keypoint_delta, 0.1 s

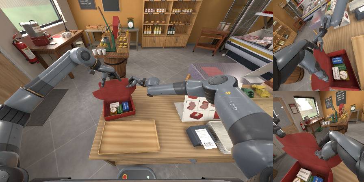R -75 495 543, -81 57 -15, -27 -14 95, 0, tips 16 38 122, 24 52 123, 6 51 124, -13 51 121. L -165 387 458, -2 100 -2, -81 -2 -59, 71, tips 17 13 122, 29 -105 124, 6 -44 75, -13 -40 66. Base. Head 0 46. Camera 1524, 0 72 70, 100 0 0

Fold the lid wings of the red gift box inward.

R511500493499501506500501506t505534482i499483491m500488493r501494497 L512498506501499502494501495t500500500i500501500m500500500r500500500 B500500500 E500500
